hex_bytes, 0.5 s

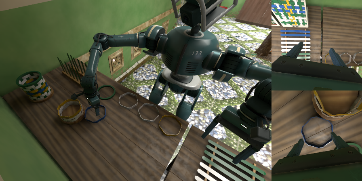R -246 663 458, -8 100 -6, -62 0 78, 92. L 272 413 146, -29 92 -26, -66 0 75, 90. Base. Camera 732, 1 74 68, 100 -2 0

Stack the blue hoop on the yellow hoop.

7CA81EA037FD80181E28D8008008008008008002F9800800800
